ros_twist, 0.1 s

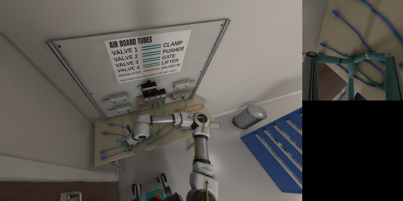R 492 112 -7, 11 53 -84, -17 -82 -54, 0, tips 0 -2 163, 7 3 165, -8 -1 165. Base. Head -16 53. Camera 216 -27 867, 57 -17 -80, -28 -96 0

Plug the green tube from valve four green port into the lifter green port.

twist: {linear: {x: 0.002, y: 0.000, z: 0.024}, angular: {x: 0.00, y: 0.00, z: 0.00}}
gripper: {position: 0.000}
thumb: {thumb_x: 0.000, thumb_y: 0.000, thumb_z: 0.000}
index: {index_x: 0.000, index_y: 0.000, index_z: 0.000}
middle: {middle_x: 0.000, middle_y: 0.000, middle_z: 0.000}
cmd_vel: {linear: {x: 0.000, y: 0.000}, angular: {z: 0.00}}
head: {pan: 0.00, tilt: 0.00}
